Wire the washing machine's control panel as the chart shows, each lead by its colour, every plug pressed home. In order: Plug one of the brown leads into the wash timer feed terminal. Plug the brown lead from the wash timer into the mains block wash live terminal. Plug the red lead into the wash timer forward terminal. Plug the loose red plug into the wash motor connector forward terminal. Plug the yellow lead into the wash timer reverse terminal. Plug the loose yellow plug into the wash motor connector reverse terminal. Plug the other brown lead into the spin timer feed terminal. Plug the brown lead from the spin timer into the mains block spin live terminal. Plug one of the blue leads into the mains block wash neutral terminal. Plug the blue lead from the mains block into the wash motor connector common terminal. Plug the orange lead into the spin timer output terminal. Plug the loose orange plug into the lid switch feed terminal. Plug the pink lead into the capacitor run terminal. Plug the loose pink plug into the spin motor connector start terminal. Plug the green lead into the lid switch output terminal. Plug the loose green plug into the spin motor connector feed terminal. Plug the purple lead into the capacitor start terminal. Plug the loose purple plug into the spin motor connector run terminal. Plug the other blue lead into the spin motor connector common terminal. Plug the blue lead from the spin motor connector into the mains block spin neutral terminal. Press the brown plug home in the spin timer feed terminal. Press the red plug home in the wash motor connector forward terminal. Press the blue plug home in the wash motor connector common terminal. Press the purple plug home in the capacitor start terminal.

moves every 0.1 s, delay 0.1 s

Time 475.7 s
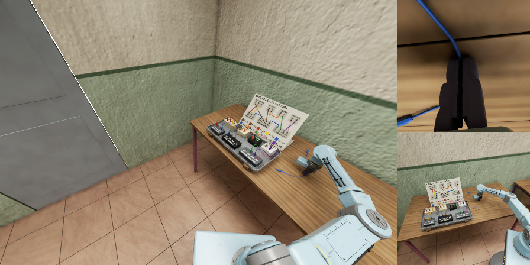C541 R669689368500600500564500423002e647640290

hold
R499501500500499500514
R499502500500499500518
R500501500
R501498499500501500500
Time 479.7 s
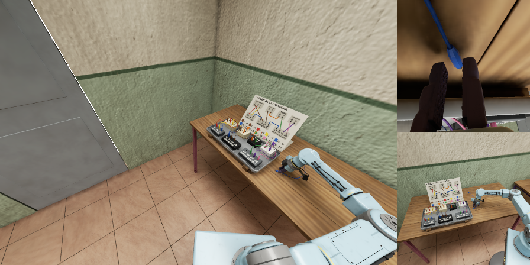C541 R631689373471594518447500415017e650633283

R500507500
R500504500
R500502500
hold
hold
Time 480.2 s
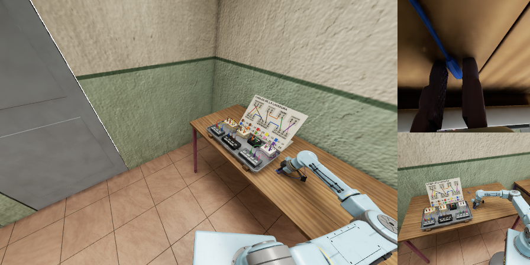C541 R631692373471594519446501416017e649635283

R502498502
R503498504500500500483
hold
hold
hold
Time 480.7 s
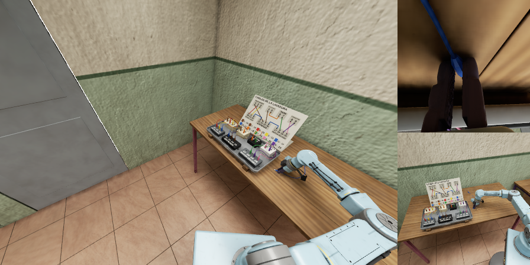C541 R632691374471594519446501416009e649635284

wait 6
R500502500
hold
hold
R500502500499500500514
R500502500499500500505
hold
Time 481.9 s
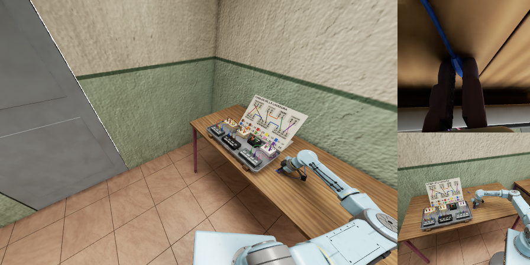C541 R632691374471594519446501416010e649635284

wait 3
R500500499
R501501499
R502502499
hold
hold
R502502500500500500486
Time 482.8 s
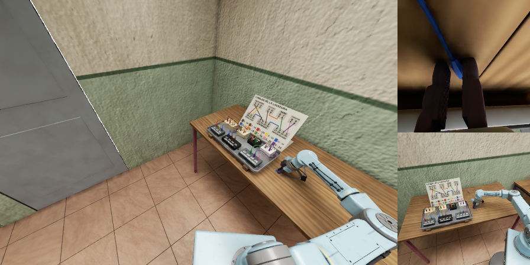C541 R632692374471594519446500416014e649635284

hold
hold
hold
hold
hold
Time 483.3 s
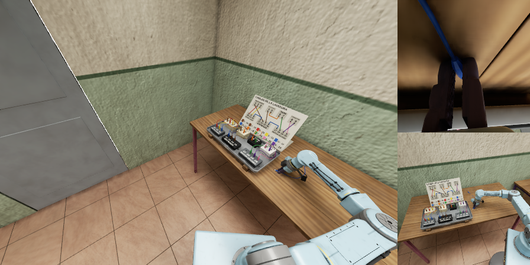C541 R632692374471594519446500416009e649635284

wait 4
R502499499
R503492498
R503482498e502490497
R503475498500499499500e502485497
R505473498498496495500e501477501
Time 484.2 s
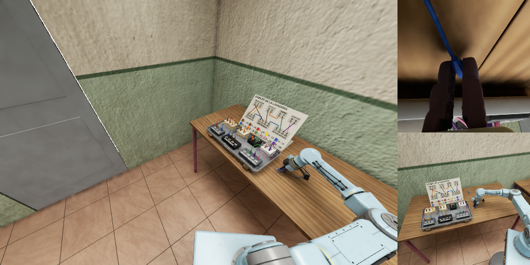C541 R633685373471594519446500416009e650631283

R507473497497493491500e499470506
R508473497496491488500e497468508
R509474496495490487500e495467508
R508473496495490486500e494469508
R508471496495490486500e494469507
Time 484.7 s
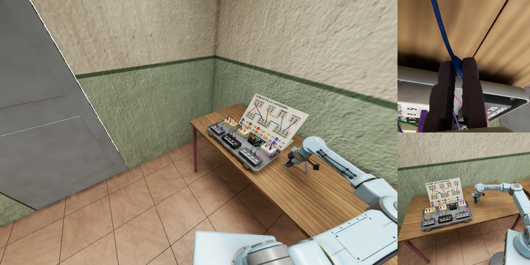C541 R637669372488599509459504409009e649615285

R507473496495490486500e493470506
R508474496495489486500e492472506
R509473497495489486500e492473505
R509472497495490486500e492473504
R509473497495490487500e491475503
